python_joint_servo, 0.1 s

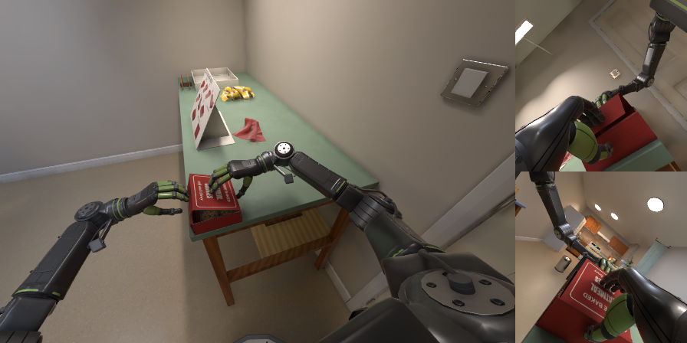R joints 46 39 -41 82 121 -66 -70, 508 -104 933, 5 59 -80, 7 80 59, 82, tips 15 -2 124, 21 95 126, 4 95 125, -13 95 122, -28 96 107. L joints 48 23 -43 57 138 -77 -92, 522 35 927, -7 -83 -55, 5 54 -84, 41, tips 15 -19 125, 21 -74 125, 4 -74 125, -12 -75 122, -28 -77 109. Torso joints 395. Base. Camera 101 -34 1372, 69 -30 -66, -40 -92 0
right.servo_j([0.805, 0.688, -0.714, 1.428, 2.117, -1.143, -1.225])
right.gripper.move(0.082)
right.move_thumb(0.015, -0.002, 0.124)
right.move_index(0.021, 0.095, 0.126)
right.move_middle(0.004, 0.095, 0.125)
right.move_ring(-0.013, 0.095, 0.122)
right.move_little(-0.028, 0.096, 0.107)
left.servo_j([0.842, 0.404, -0.743, 1.002, 2.417, -1.343, -1.605])
left.gripper.move(0.041)
left.move_thumb(0.015, -0.019, 0.125)
left.move_index(0.021, -0.074, 0.125)
left.move_middle(0.004, -0.074, 0.125)
left.move_ring(-0.012, -0.075, 0.122)
left.move_little(-0.028, -0.077, 0.109)
torso.move(0.395)
base.move(0.000, 0.000, 0.000)

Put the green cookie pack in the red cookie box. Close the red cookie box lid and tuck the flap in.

right.servo_j([0.807, 0.686, -0.714, 1.427, 2.116, -1.144, -1.225])
right.move_little(-0.027, 0.096, 0.107)
left.servo_j([0.842, 0.400, -0.756, 1.002, 2.420, -1.332, -1.612])
left.move_index(0.022, -0.074, 0.125)
left.move_ring(-0.012, -0.076, 0.121)
